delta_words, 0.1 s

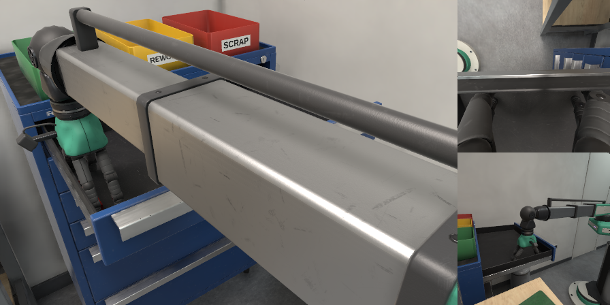R -252 394 540, 0 100 1, -57 0 82, 126, tips 18 -64 151, 18 78 144, -18 74 147, -18 -74 147. Camera 1265, -1 52 86, 100 3 0

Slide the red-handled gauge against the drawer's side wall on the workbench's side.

R right 0 tipaway 0 close 21t500510503i500498501m500500500r500500500
